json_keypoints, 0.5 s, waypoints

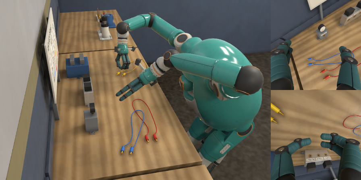R 451 -261 109, 10 28 -96, -32 92 24, 22, tips 0 -20 129, 12 19 130, -12 19 130. L 499 204 240, 71 -22 -67, -50 -82 -26, 126, tips 0 75 145, 12 -74 147, -12 -74 147. Base. Camera 672 1213 859, -17 -84 -51, -98 20 0
{"right": {"points": [439.9, -294.4, 223.4, 458.2, -280.2, 103.8, 444.6, -241.4, 113.8], "thumb": [0.0, -20.2, 129.3], "index": [11.5, 19.2, 130.3], "middle": [-11.5, 19.2, 130.3]}, "left": {"points": [413.9, 230.7, 320.0, 462.2, 144.0, 220.5, 535.9, 264.2, 258.8], "thumb": [0.0, 75.1, 145.5], "index": [11.5, -74.1, 146.5], "middle": [-11.5, -74.1, 146.5]}, "base": [0.0, 0.0, 0.000]}

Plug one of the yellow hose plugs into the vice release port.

{"right": {"points": [441.1, -381.6, 215.4, 460.6, -393.5, 95.7, 430.9, -363.1, 95.3], "thumb": [0.0, -20.3, 129.4], "index": [11.5, 19.5, 130.5], "middle": [-11.5, 19.5, 130.5]}, "left": {"points": [413.9, 230.7, 319.9, 462.1, 143.9, 220.4, 535.9, 264.1, 258.7]}}
